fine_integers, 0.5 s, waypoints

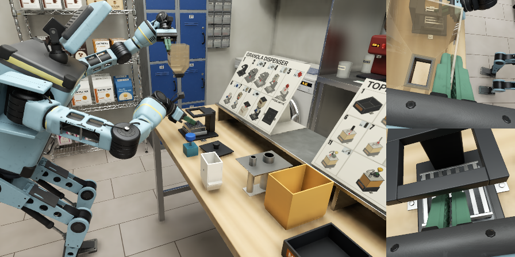R 678 -45 68, 79 13 -60, 16 -99 0, 5. L 619 269 366, 0 -74 -67, -100 -1 1, 3. Base. Camera 438 -1143 542, 20 89 -41, 98 -22 0
67832,-4541,6821,-27357,-2185,-13771,520,61928,26929,36598,17388,-17083,7659,274,0,0,0

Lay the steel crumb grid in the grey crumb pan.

67917,-4487,5785,-27332,-2196,-13802,0,61882,26944,36670,17371,-17098,7708,0,-1,11,1
